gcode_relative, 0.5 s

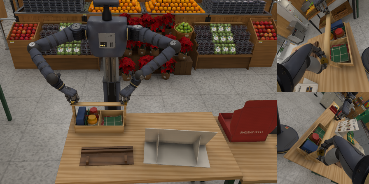R 454 -224 220, 0 0 -100, -6 100 0, 19, tips 14 28 124, 24 63 126, 6 63 125, -10 41 58, -21 40 53. L 448 144 219, 0 0 -100, -47 88 0, 19, tips 14 -30 124, 23 -63 125, 6 -64 125, -10 -41 57, -21 -41 52. Base. Camera 1832 192 1231, -83 3 -56, 1 100 2

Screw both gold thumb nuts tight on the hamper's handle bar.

T1 G91 G1 X0.2 Y-0.2 Z-0.8 A-0.1 B0.2 C-28.5 S4.2
T1 M100 (thumb) -0.3 2.4 0.0
T1 M100 (index) 0.9 0.0 0.0
T1 M100 (middle) 0.0 0.1 0.0
T1 M100 (ring) 0.5 2.2 -1.8
T1 M100 (little) -0.5 0.9 -0.7
T2 G91 G1 X1.2 Y0.1 Z0.3 A0.4 B-0.3 C-28.5 S3.7
T2 M100 (thumb) 0.0 3.3 2.3
T2 M100 (index) 1.0 -2.3 1.0
T2 M100 (middle) -0.1 -1.9 1.2
T2 M100 (ring) -0.5 -2.3 -1.8
